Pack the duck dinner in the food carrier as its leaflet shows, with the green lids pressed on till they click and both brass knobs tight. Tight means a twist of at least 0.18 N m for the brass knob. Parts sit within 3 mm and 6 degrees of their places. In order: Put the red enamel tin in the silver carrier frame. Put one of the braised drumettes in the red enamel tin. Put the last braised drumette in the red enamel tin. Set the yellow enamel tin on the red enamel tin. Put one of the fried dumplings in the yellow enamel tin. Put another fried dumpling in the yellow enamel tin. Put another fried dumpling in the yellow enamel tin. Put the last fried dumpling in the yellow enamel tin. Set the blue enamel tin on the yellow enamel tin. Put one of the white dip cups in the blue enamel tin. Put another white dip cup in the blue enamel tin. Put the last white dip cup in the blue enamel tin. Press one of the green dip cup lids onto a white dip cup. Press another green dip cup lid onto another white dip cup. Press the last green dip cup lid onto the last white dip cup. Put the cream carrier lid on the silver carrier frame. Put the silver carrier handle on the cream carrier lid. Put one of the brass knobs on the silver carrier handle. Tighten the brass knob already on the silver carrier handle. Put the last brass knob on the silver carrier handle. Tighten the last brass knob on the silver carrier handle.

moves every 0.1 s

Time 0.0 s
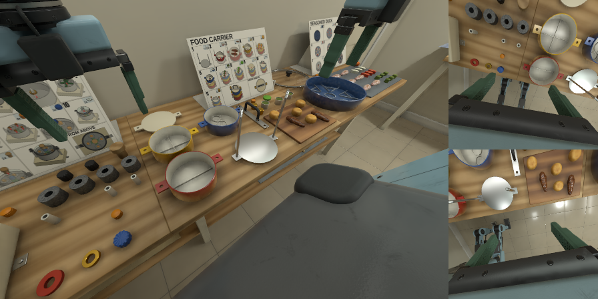C547 R567532342500600500580500559110e625505300 L454539301500600500580500560110e414518244 E464548

hold
E508498
E527491
E556482
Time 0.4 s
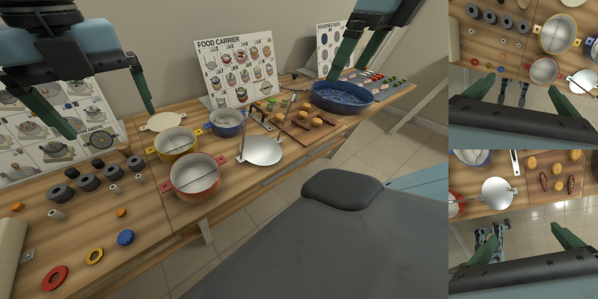C546 R573532338500600500584500555110e629506292 L458539303500600500584500555110e415518249 E467546

E588471
E617462
E639455
E653451
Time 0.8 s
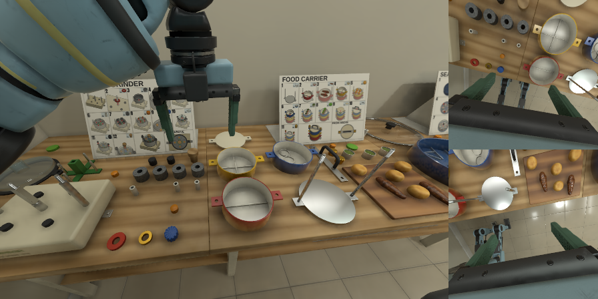C537 R616536289500600500600500508110e643509223 L498542315500600500600500508110e434521288 E496537

E658449
E655450
E641454
E620461
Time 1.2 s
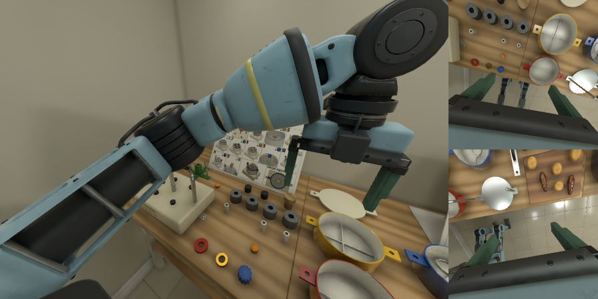C525 R630540207500600500584500446110e610514137 L551547298500600500584500446110e484526316 E534525

E591470
E558481
hold
hold
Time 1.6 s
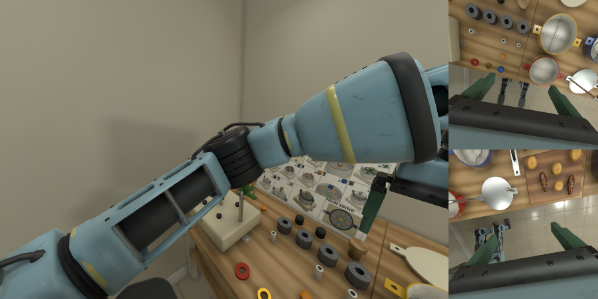C520 R620542175500600500567500426110e584516113 L568549284500600500567500426110e508528317 E548520

hold
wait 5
R500501500 L500501500
Re501498498 Le499498501
Re501496498 Le498496502
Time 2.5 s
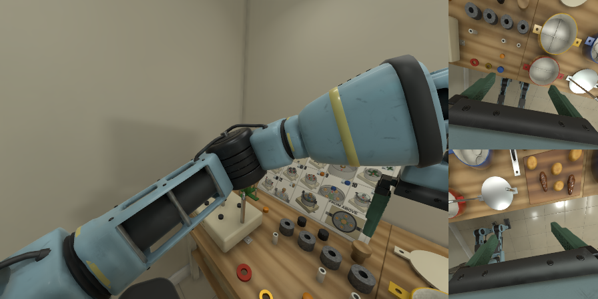C520 R620543174500600500567500426110e583516112 L568550283500600500567500426110e508528318 E549520

Re502495497 Le498495502
Re502496497 Le498496502
Re502494497 Le497493502
R500502500e502494497 L500502500e497493502
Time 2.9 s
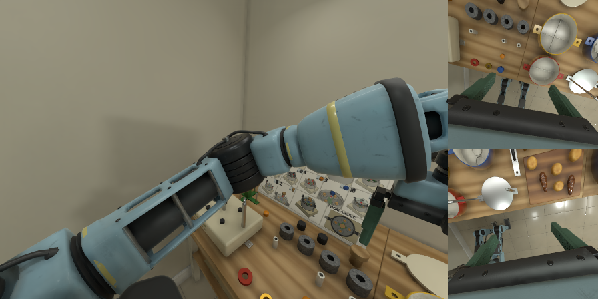C520 R621548175500600500567500426110e585519112 L569555284500600500567500426110e508531319 E549520

Re502494496 Le497492502
Re503494496 Le497493502
Re503493496 Le497491502
Re503492496 Le496489502
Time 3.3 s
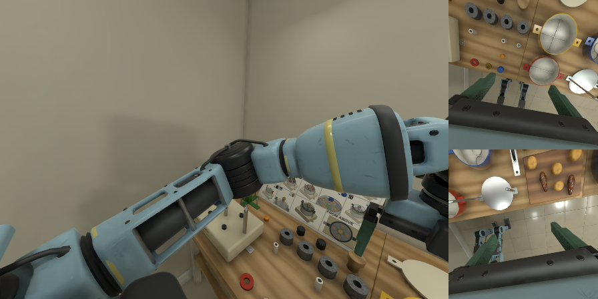C520 R623558177500600500567500426110e588526112 L571565286500600500567500426110e509537322 E549520

Re502492496 Le496489501
Re502491497 Le496489501
Re502491497 Le496489500
Re501490497 Le495487499
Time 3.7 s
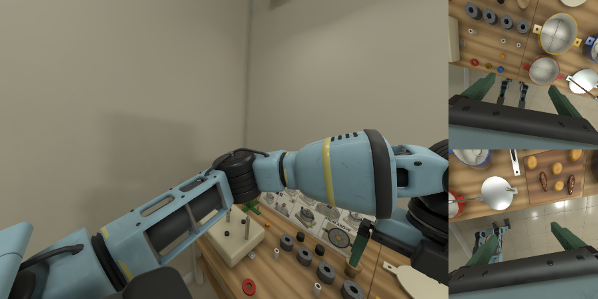C520 R626569179500600500567500426110e592533113 L574575288500600500567500426110e510543325 E549520

Re501489497 Le495487499
R500500500e500489498 Le495489498
Re500490498 L500500500e496489498
Re500491498 Le496490498
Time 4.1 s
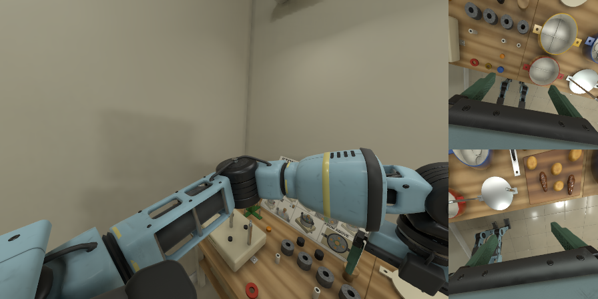C520 R629579182500600500567500426110e595538114 L577585291500600500567500426110e511547327 E549520

R500499500e499492499 L500499500e497492497
Re499492499 L500498500e497493498
R500499500 L500499500e498495498
hold
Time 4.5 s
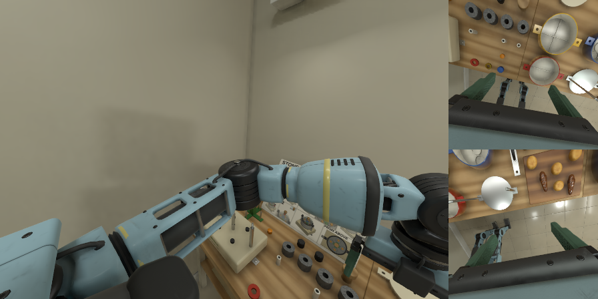C520 R631584184500600500567500426110e597540116 L579590293500600500567500426110e512549328 E549520

hold
hold
hold
hold
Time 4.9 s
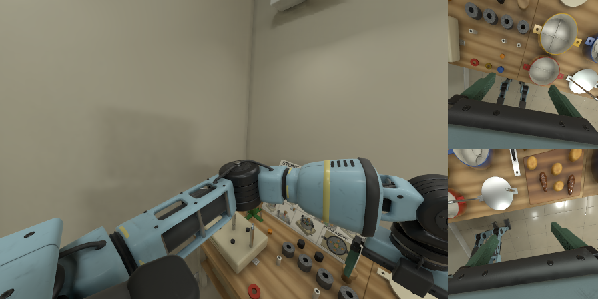C520 R631584184500600500567500426110e597540116 L580591293500600500567500426110e512549328 E549520

hold
hold
B501497500
B501492500
B502488500
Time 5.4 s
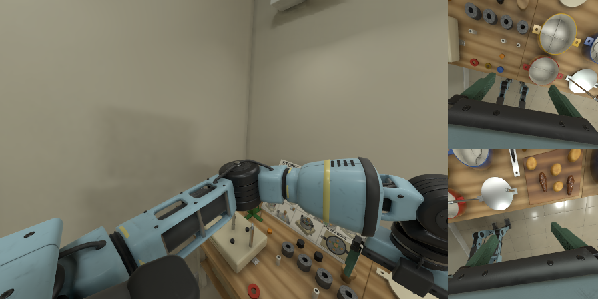C520 R631583184500600500567500426110e597539115 L580590293500600500567500426110e513549327 E549520

B503484500
B504480500
B504476500
B504473500
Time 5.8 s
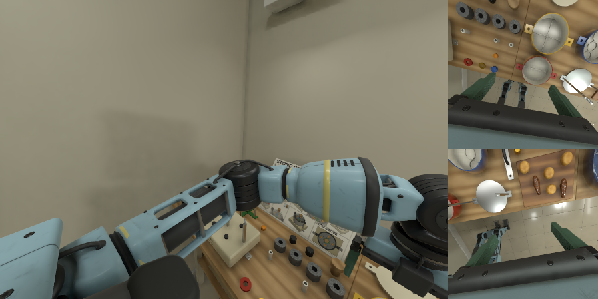C520 R631584184500600500567500426110e597540116 L580590293500600500567500426110e512549327 E549520

B505470500
B506468500
B506466500
B506464500
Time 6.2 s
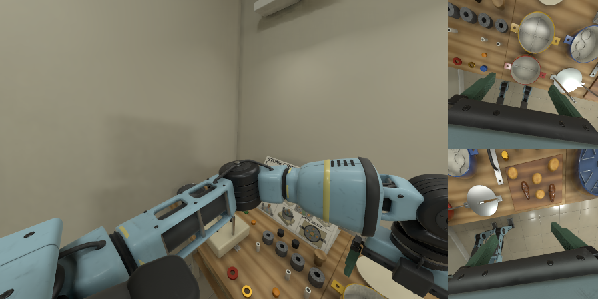C520 R631584184500600500567500426110e597540116 L580590293500600500567500426110e512549328 E549520

B507462500
B507462500
B507462500
B507463501
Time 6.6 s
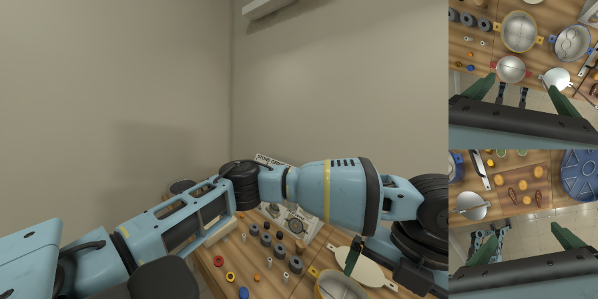C520 R631584184500600500567500426110e597540116 L580590293500600500567500426110e512549328 E549520

B506463501
B506465500
B506466500
B505469500
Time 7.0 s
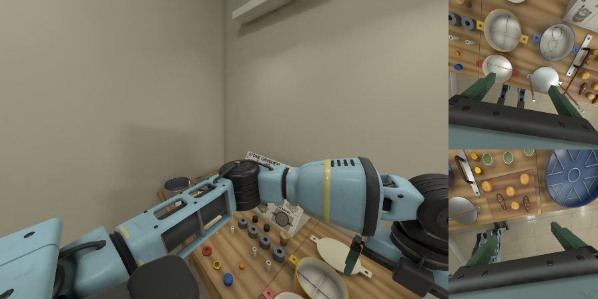C520 R631584184500600500567500426110e597540116 L580590293500600500567500426110e512549328 E549520

B505472500
B505475500
B504478500
B503482500
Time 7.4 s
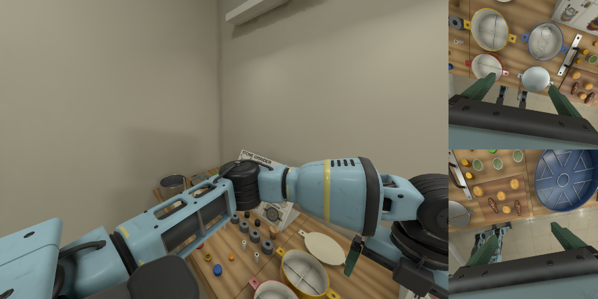C520 R631584184500600500567500426110e597540116 L580590293500600500567500426110e512549328 E549520

B502486500
B501490500
B501495500
hold
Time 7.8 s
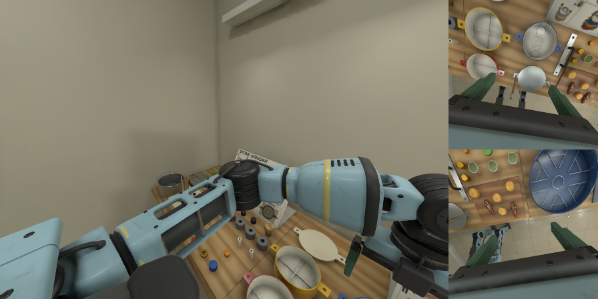C520 R631584184500600500567500426110e597540116 L580590293500600500567500426110e512549328 E549520

hold
hold
hold
hold
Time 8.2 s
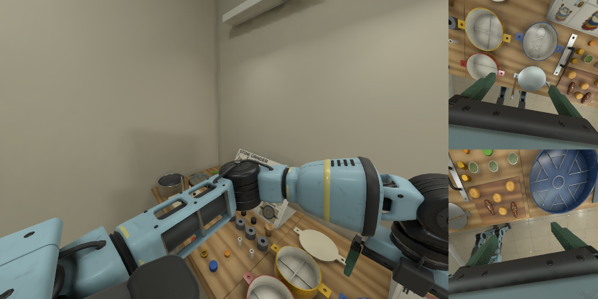C520 R631584184500600500567500426110e597540116 L580590293500600500567500426110e512549328 E549520

hold
hold
E499501
E485511
E458531
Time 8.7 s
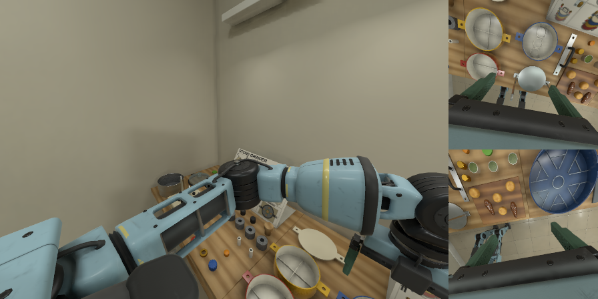C521 R632583186500600500568500426110e598539117 L579590294500600500568500427110e511549328 E548521

E424556
E392579
E371595
E363601
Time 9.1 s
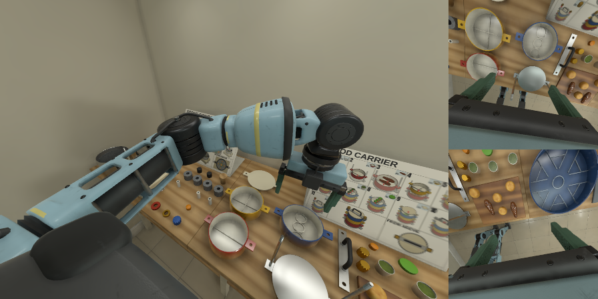C537 R638577240500600500591500458110e633533164 L547584320500600500591500458110e472543325 E525537

E372595
E395578
E429552
hold
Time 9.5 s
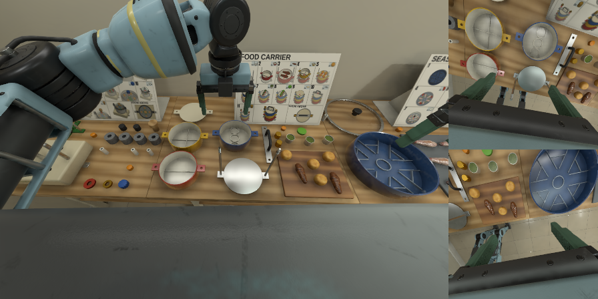C558 R617570306500600500600500505110e648526236 L500577335500600500600500505110e430536304 E497558

hold
hold
hold
hold
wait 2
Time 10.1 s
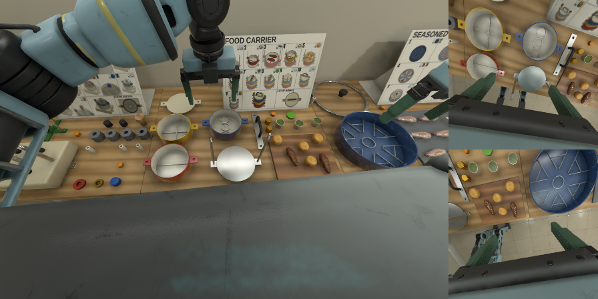C560 R613569313500600500599500510110e648525245 L494576335500600500599500511110e427535300 E494560

L498501498500503500500
L495501495500506500493
L490502491500509500500
L487502488500512500490
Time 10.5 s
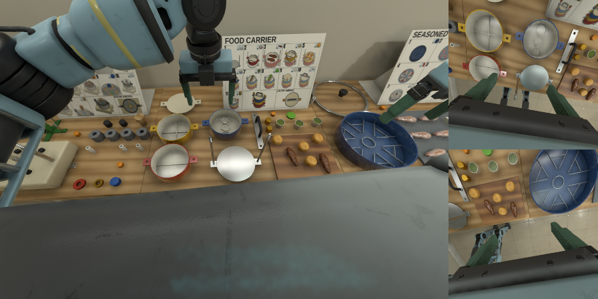C560 R613569313500600500599500510110e648525245 L492577333500600500600500503103e424536300 E494560

L486504487500514500500
L486505486500515500495
L485505486499515500500
L484504486499515500494
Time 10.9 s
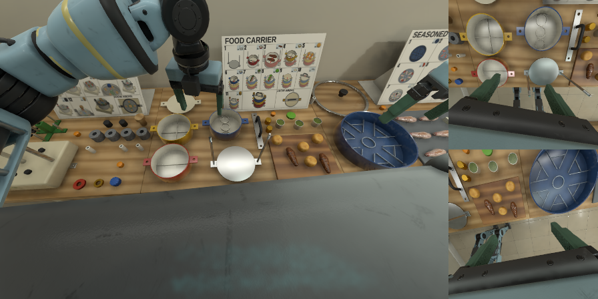C560 R613569313500600500599500510110e648525245 L486578327500600500598500481092e416538298 E494560

L485504485500515500500
L485504485500515500494
L485505485500515500500
L484505486500516500495
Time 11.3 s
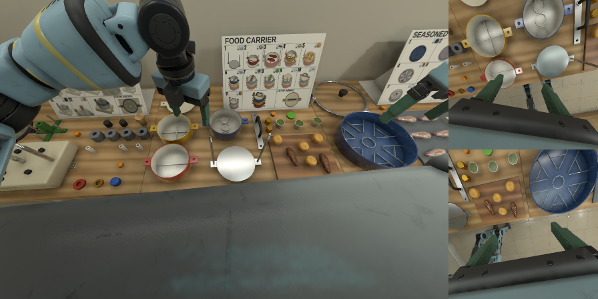C560 R613569313500600500599500510110e648525245 L479580320500600500591500459080e408540295 E494560

L484505486500516500500
L485504486499515501494e483500492
L485504485499515501500
L485504485500515500494
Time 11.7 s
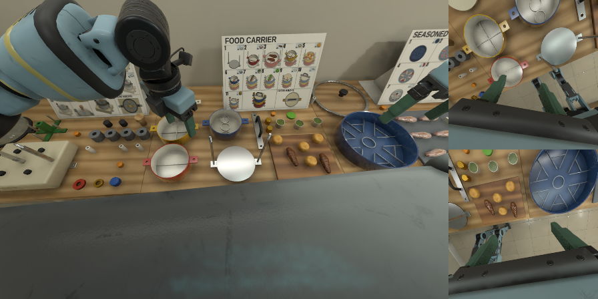C560 R613569313500600500599500510110e648525245 L473582314500600500579500439069e400541291 E494560

L485505486500515500500
L485505486500515500495
L485505486500515500500
L486506487500516500494
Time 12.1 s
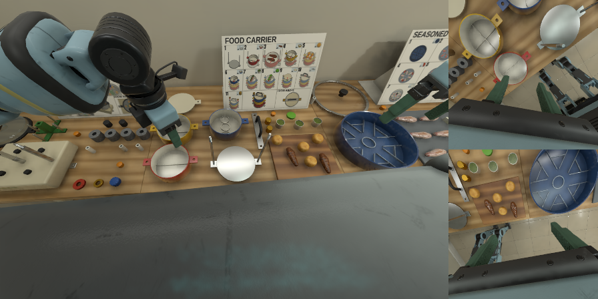C560 R613569313500600500599500510110e648525245 L466584308500600501563500422058e393543286 E494560

L487509487499516500500
L487513486499515501495
L489517487500515501500
L491520489500515500494
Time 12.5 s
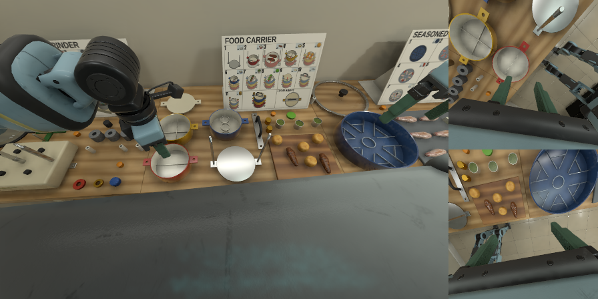C560 R613569313500600500599500510110e648525245 L461589302500600500543500410047e387546281 E494560

L491522488500515500500
L490523487500515500495
L490523488500515500500
L490523488500515500497
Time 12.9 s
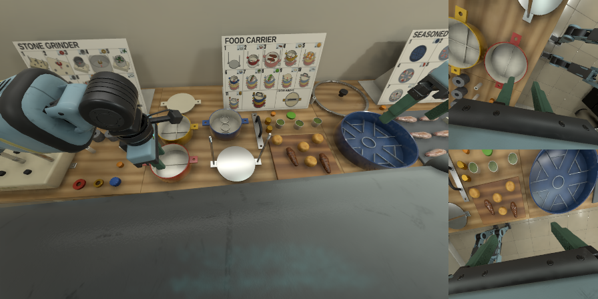C560 R613569313500600500599500510110e648525245 L457599297500600500522500402036e383551276 E494560

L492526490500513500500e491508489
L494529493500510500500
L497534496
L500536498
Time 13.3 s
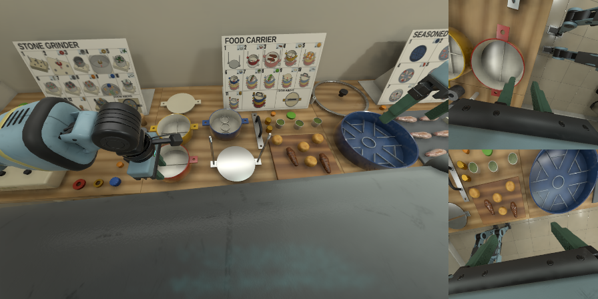C560 R613569313500600500599500510110e648525245 L454612294500600500507500400033e380556272 E494560

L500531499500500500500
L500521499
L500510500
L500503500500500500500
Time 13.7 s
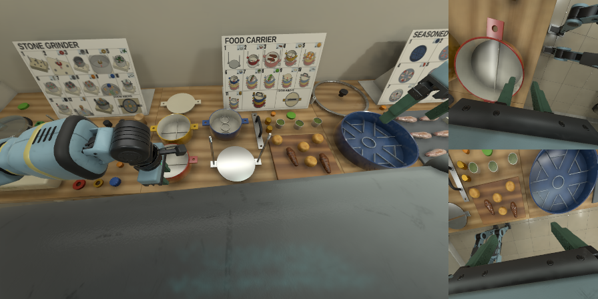C560 R613569313500600500599500510110e648525245 L454622293500600500507500400033e380561271 E494560

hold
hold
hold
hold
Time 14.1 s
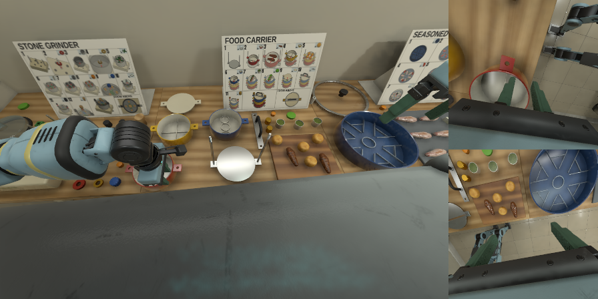C560 R613569313500600500599500510110e648525245 L454622293500600500507500400033e380561271 E494560

hold
hold
hold
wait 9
L496500498
